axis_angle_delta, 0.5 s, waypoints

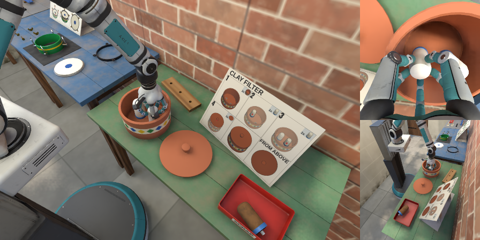R 492 -188 116, 0 0 -100, 80 60 0, 46, tips 0 -30 147, 29 -10 146, 19 25 147, -18 26 147, -30 -9 147. Base. Camera 14 -578 805, 55 29 -78, 47 -89 0

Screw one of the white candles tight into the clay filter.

position: 0.1 0.0 0.0; rotation: 0.00 0.00 -1.00 60.4; gripper: 3.2; thumb: 0.0 1.3 -0.5; index: -1.4 0.5 -0.7; middle: -1.0 -1.4 -0.7; ring: 0.9 -1.4 -0.7; little: 1.6 0.4 -0.7
base: 0.0 0.0 0.0
